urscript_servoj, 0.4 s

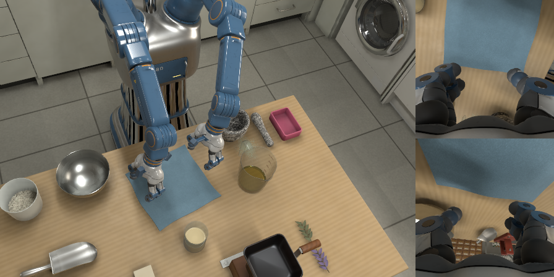R joints -6 71 -23 45 -21 58 -12, 678 -265 86, 13 -33 -93, 94 35 1, 70, tips 0 -47 116, 15 46 118, -15 46 118. L joints -10 72 11 48 -16 54 40, 652 -53 111, 13 -33 -94, -94 -35 -1, 69, tips 0 46 116, 15 -45 118, -15 -45 118. Torso joints 256. Camera 1215 -388 1238, -46 28 -84, 40 91 9
servoj([-0.1037, 1.2427, -0.3971, 0.7799, -0.3638, 1.0155, -0.2044]) # right
rq_move(99) # right
set_thumb([0.000, -0.047, 0.116]) # right
set_index([0.015, 0.046, 0.118]) # right
set_middle([-0.015, 0.046, 0.118]) # right
servoj([-0.1692, 1.2561, 0.1949, 0.8358, -0.2772, 0.9482, 0.7005]) # left
rq_move(102) # left
set_thumb([0.000, 0.046, 0.116]) # left
set_index([0.015, -0.045, 0.118]) # left
set_middle([-0.015, -0.045, 0.118]) # left
set_torso([0.256])

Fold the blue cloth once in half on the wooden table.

servoj([-0.0992, 1.3603, -0.4599, 0.6762, -0.3547, 1.0119, 0.0169]) # right
rq_move(98) # right
servoj([-0.1305, 1.4018, 0.2576, 0.7316, -0.2925, 0.8856, 0.4611]) # left
set_thumb([0.000, 0.047, 0.115]) # left
